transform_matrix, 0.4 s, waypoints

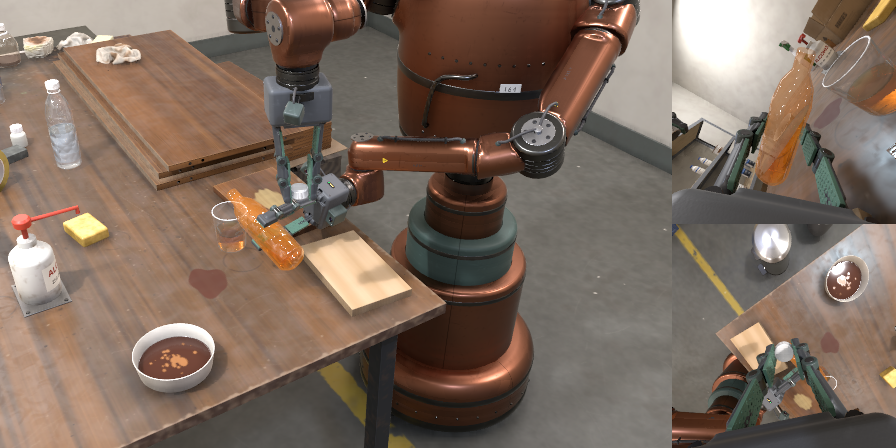R 700 -270 269, 0 0 -100, 44 -90 0, 28. L 589 -366 97, 82 -57 0, -18 -25 -95, 54. Camera 1652 -14 857, -81 -17 -56, -21 98 2
right matrix: 0.898 0.440 0.003 0.700 0.440 -0.898 0.000 -0.270 0.003 0.001 -1.000 0.269; gripper: 0.028
left matrix: -0.543 -0.178 0.821 0.589 -0.781 -0.253 -0.571 -0.366 0.309 -0.951 -0.002 0.097; gripper: 0.054

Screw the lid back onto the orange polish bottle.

right gripper: 0.019
left matrix: -0.531 -0.213 0.821 0.590 -0.764 -0.300 -0.572 -0.365 0.368 -0.930 -0.003 0.099; gripper: 0.045
